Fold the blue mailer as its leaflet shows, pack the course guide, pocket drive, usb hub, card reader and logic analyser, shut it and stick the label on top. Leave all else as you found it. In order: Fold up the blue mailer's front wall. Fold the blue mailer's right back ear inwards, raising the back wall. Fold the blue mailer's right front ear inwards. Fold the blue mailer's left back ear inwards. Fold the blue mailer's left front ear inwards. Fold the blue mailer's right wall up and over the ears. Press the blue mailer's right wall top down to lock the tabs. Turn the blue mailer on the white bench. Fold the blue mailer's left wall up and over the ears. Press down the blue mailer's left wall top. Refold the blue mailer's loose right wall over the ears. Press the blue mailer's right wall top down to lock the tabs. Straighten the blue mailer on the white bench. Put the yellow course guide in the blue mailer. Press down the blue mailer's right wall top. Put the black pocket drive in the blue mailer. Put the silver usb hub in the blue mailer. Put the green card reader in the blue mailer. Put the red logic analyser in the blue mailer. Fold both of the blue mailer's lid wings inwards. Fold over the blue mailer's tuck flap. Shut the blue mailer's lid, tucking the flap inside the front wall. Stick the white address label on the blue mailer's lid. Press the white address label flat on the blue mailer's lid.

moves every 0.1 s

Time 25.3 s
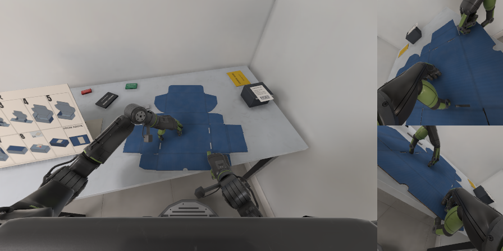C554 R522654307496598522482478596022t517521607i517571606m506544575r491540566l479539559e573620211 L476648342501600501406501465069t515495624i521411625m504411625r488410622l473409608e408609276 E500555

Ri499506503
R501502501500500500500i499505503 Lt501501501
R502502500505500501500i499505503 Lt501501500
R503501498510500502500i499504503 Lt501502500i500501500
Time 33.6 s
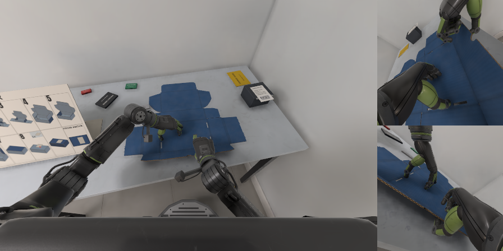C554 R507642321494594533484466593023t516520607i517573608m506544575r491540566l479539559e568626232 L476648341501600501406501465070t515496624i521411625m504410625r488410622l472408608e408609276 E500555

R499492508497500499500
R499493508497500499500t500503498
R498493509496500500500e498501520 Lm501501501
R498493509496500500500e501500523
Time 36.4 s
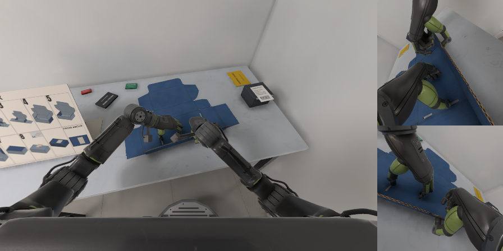C554 R504640339498600509483491598023t516521607i517573608m506544575r491540566l479539559e566621267 L476648341501600501406502465074t515497624i521406625m504409625r487406622l472405607e408609276 E500555

R506505490507500501500 Lt500522496m501475499r500488500l499488494
R507506487508500501500t501503499 Lt500522495m501479498r500492500
R507505486508499502500 Lt501507497r500495500l500499499
R509505488509498502500 Lt500497501m500497499l501500500
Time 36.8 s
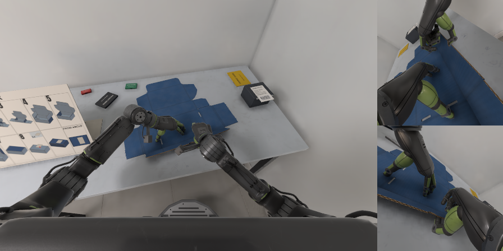C554 R507643334496598521482479596020t517523606i517573608m506544575r491540566l479539559e571623258 L476649341501600500406501465096t515518620i521394624m505384624r487394622l472396602e408609275 E500555

R513506491509498502500 L500499499t500494502m500501500l500499500
R514507492509498502500 L500491499t500495502m499504501l500499500
R514507492509498501500t499499500 L501484501m499506501
R511504495506497501500t499498500 L502487509500497500500m499507501
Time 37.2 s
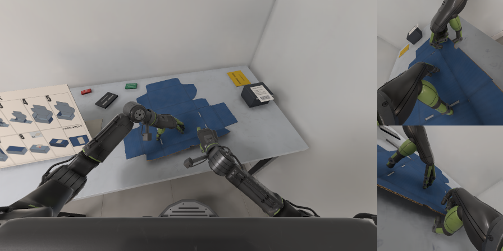C554 R512645332493594533480466592020t517523606i517573608m506544575r491540566l479539559e580622248 L476645341501600500406501465096t515513623i521394624m504389624r487393622l472395602e408608276 E500555

R509501498504496501500 L502495517500495500500m500506501
R509500501503496501500 L503499522500494500500
R508501501502497501500 L503500523500494500500
R505500500 L503500521500494500500
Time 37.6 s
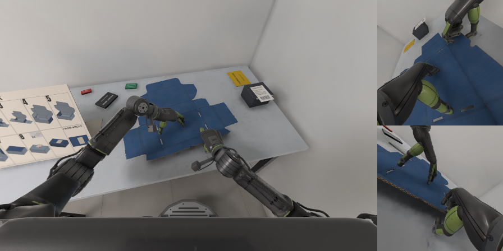C554 R515646332490593536476463589022t517522606i517573608m506544575r491540566l479539559e586619246 L477645351501600499410500457096t515512623i521394624m504393625r487393622l472395602e412607281 E500555

L502500519501494500500
L501501512501496500500
L500503504
L500505499
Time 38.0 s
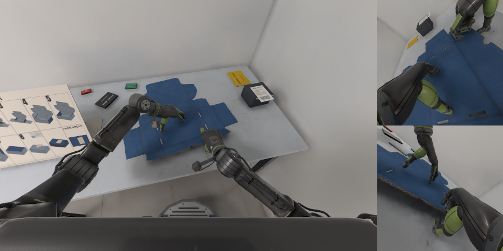C554 R515646332490593536476463589022t517522606i517573608m506544575r491540566l479539559e587619246 L478646355501600500412501453096t515512623i521394624m504393625r487393622l472395602e415607284 E500555

L500505498
L500505499
L500504499
L500502499
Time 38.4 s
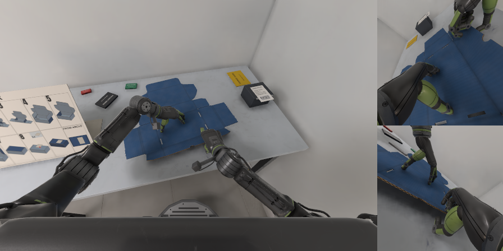C554 R515646332490593536476463589022t517522606i517573608m506544575r491540566l479539559e587619246 L478648355501600500412501453096t515512623i521394624m504394625r487393622l472395602e415607283 E500555

hold
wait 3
R500500499
hold
hold
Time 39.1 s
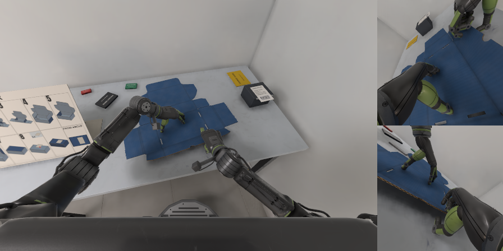C554 R515646332490593536476463589022t517522606i517573608m506544575r491540566l479539559e587619246 L478648355501600501412501453096t515512623i521394624m504394625r487393622l472395602e415607283 E500555

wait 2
L500503499
L500504500
L499506499m499499500
L499507499
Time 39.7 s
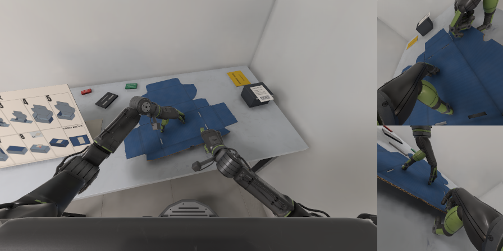C554 R515646333490593536476463589022t517522606i517573608m506544575r491540566l479539559e587619246 L478649356502600501412502453096t515512623i521394624m505395625r487393622l472395602e415607283 E500555

hold
hold
Lm499498501
hold
hold
Lm498497501
Lt500499500
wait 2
Lt500498500
Lt500497500
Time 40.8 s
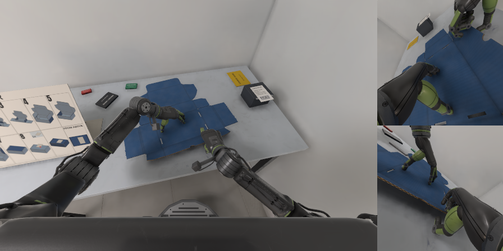C554 R515646333490593536476462589022t517522606i517573608m506544575r491540566l479539559e587619247 L478649356503600502412503453096t515512622i521394624m504394625r487393622l472395602e415608283 E500555

Lt501496501m498496501
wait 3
Lt500497501m499498500
hold
hold
Lm499499499
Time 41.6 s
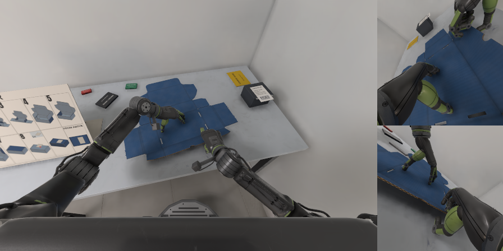C554 R515646333490593536476462589022t517522606i517573608m506544575r491540566l479539559e587619247 L478649356502600502412503453096t515510623i521394624m504393626r487393622l472395602e415607283 E500555

hold
hold
Lt500497500
Lm499499501
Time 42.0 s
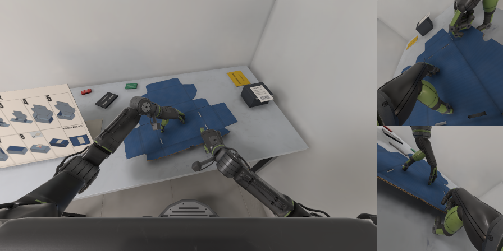C554 R515646333490593536476462589022t517522606i517573608m506544575r491540566l479539559e587619246 L478649356502600501412502453096t515511623i521394624m504392624r487393622l472395602e415607284 E500555

Lm499500501
Lt500497501
Lt500497501m499501501
hold
Lm499501502
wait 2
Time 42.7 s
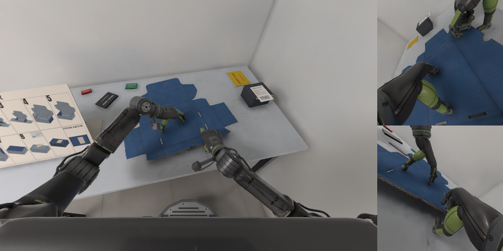C554 R515646333490593536476462589022t517522606i517573608m506544575r491540566l479539559e587619246 L478649356502600502412503453096t515510623i521394624m504393625r487393622l472395602e415607284 E500555

R500500499 L499507498
R500500497500501500500 L499507497498501502500t500498500
R499499493500503500500 L500507495498503502500
R498499490500504500500 L501507493498504502500
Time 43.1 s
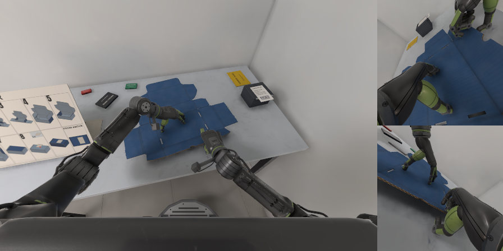C554 R515646331490593536477462590022t517522606i517573608m506544575r491540566l479539559e586620245 L478649356502600502411503455096t515510623i521394624m502393626r487393622l472395602e415607283 E500555

R498499487500505500500 L503507490498505502500
R498499485500506500500e491504486 L504507488498507502500m502502500
R498500482500507500500 L504507486498508502500m503503500
R496499481500508500500 L503506485498509502500t503498501m503504501
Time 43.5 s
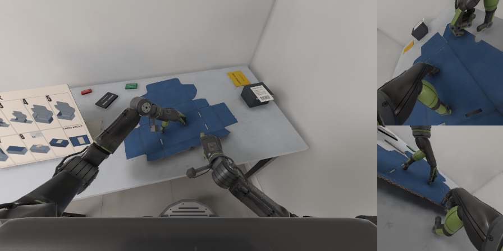C554 R514646325494593537485462592022t517522606i517573608m506544575r491540566l479539559e582622238 L479649353502600502408502462096t513509622i521394624m501391625r487393622l472395602e415607283 E500555

R495499479500509500500 L504506484498509501500t504499501m504504501
R495500478500509499500 L504506485498509501500t504499501m504505501
R495500479500508499500i500499499 L505506485498509502500t504498501m504505501
R496500480500508500500e486502482 L505506486499509502500t505498501
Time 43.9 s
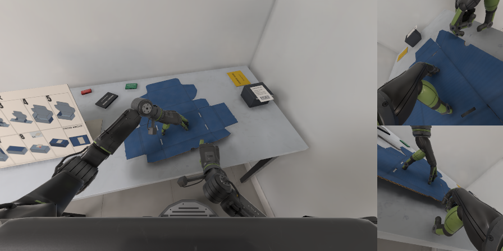C554 R513646317498593537496463593022t517522606i517573608m506544575r491540566l479539559e574624228 L481649349502600501404502472096t514510623i521394624m503393625r487393622l472395602e415607283 E500555

R497500483500507500500 L505506486499509501500m503504502
R496500485500507500500 L504506487498508502500
R497499488500506500500 L503506489498506502500t503498500
R497499490500505500500 L503506490498505502500
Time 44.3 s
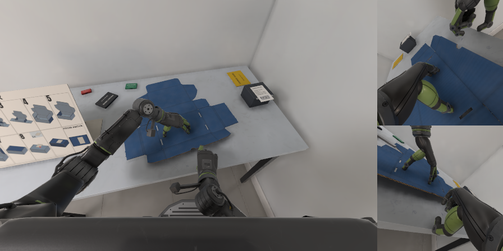C554 R511646310502593537506462592021t517522606i517572607m506544575r491540566l479539559e569624222 L483648345502600502401502483096t517509623i521394624m504394625r487393622l472395602e415607283 E500555

R498500493 L502506492498504502500t501499500
R499500496500502500500 L501506494498503502500
R500500498 L501506495t500499500
hold
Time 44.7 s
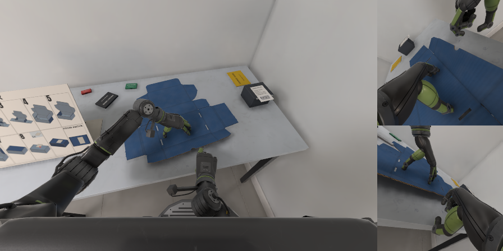C554 R511646308504593537510462592021t517522606i517572607m506544575r491540566l479539559e566624220 L483648344502600501401502486096t517510623i521394624m504394625r487393622l472395602e415607283 E500555

Lt499498500
hold
hold
R501499500 L500506496t499499500
Lm503502501
Lt498499500
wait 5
Lt498499501
Lm503501501
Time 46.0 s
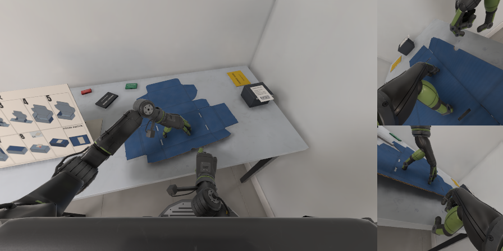C554 R511646308504593537510463592021t517522606i517572607m506544575r491540566l479539559e566624220 L484648343502600501401502486096t516509623i521394624m504394625r487393622l472395602e415607283 E500555

hold
L500506497499502502500
Lt498498500
Lt498499500m502501501
hold
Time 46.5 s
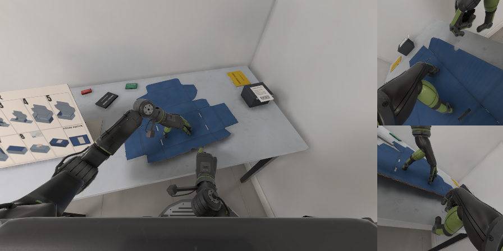C554 R511646308504593537510463592021t517522606i517572607m506544575r491540566l479539559e567624220 L484648343502600501401502487096t515509623i521394624m504394626r487393622l472395602e415607283 E500555

Lt498499500
hold
hold
Lm502500501
hold
hold
hold
hold
Lm501500500
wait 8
Lm502499501
hold
hold
L500506497t499499500
hold
hold
hold
L500506497
hold
hold
Lt500499500
hold
hold
hold
